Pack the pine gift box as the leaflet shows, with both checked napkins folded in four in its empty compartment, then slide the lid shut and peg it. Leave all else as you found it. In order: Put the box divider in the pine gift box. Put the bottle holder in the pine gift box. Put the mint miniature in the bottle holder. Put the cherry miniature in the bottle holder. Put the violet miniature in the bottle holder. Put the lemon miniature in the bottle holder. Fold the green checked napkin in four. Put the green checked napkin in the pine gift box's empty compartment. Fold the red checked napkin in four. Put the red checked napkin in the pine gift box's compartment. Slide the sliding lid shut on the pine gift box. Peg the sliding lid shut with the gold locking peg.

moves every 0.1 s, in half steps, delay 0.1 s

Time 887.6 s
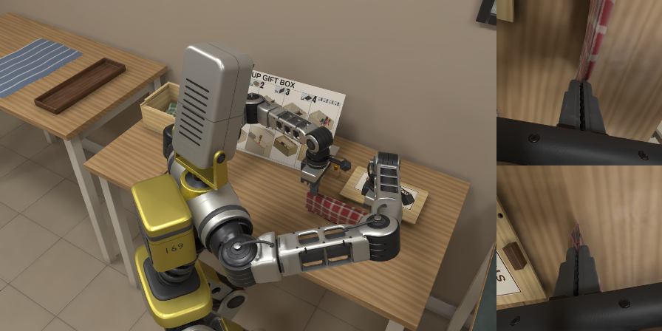C542 R588759482503600505447505415002e567695411 L547759508503600504446505416002e500716560

R496518487509502495500 L493516487509500495500
R493520487509500495500 L492518486510500496500
R489522483509500495500 L489520483510500496500
R488522479510500493500 L488520481510500493500
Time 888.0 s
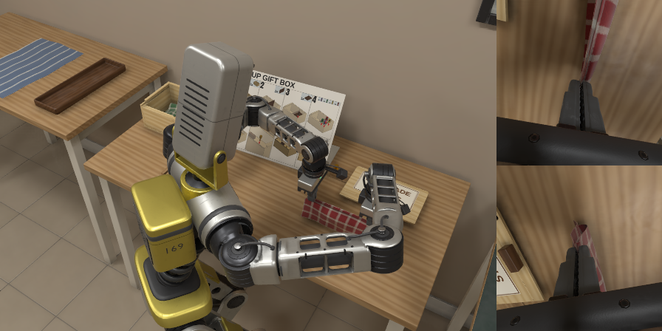C542 R587763480507599511447513416002e567696405 L546763504507599511446513417002e501717558

R488520479510500493500 L488520481510500493500
R488520481510500493500 L486520483510500493500
R488520481510500493500 L486520483510500493500e514500486
R489520480510500493500e492506463 L488522481511500495500e519488482
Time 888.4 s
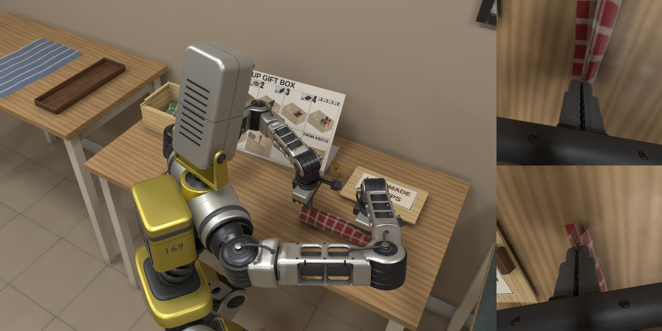C542 R584768475512597519448522418002e567698396 L543768501512598518447522418002e503718555

R489520477511500492500 L488522479513500493500e522482476
R486520477511500492500 L485522478513500493500
R485526476511500492500 L484524477511500492500
R486526477511500492500 L485524478510500493500e522494468
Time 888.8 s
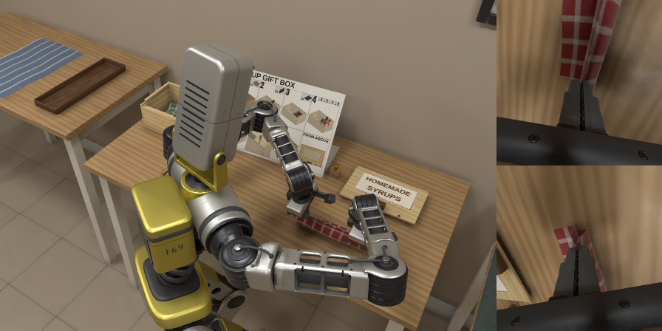C542 R581773470517595527449532420002e566699388 L540773496518595527449532420002e508716550

R488522479511500492500 L485522478511500495500e525480465
R488518479510500493500 L486518480511500495500
R491516481509500495500 L489516483510500493500
R492514483509500495500 L488516484509500495500e516500471
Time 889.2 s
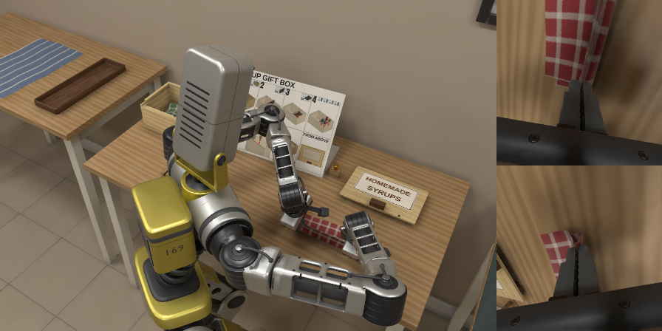C542 R578777466522591535451541423002e563703379 L537777491522591535451541423002e513715543

R492514483509502495500 L488514484509500495500e516494468
R492514483509502495500 L488512484509500495500e516490465
R492514486507500493500 L489512486509500495500
R495510489504500496500 L492508491e509496478
